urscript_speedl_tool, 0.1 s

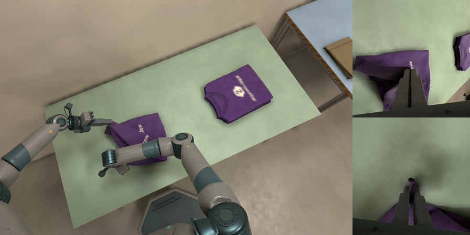R -332 1221 143, 0 100 0, -64 0 77, 8. L -388 1049 347, 59 76 27, 70 -65 31, 3. Base. Camera 1234, -3 94 33, 100 3 0

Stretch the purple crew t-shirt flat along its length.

speedl(in_tool([-0.002, -0.009, -0.100, 0.00, 0.00, -0.35]), a=5) # right
rq_move(240) # right
speedl(in_tool([0.002, 0.022, -0.059, 0.00, 0.00, 0.00]), a=5) # left
rq_move(255) # left
set_base([0.000, 0.000, 0.00])
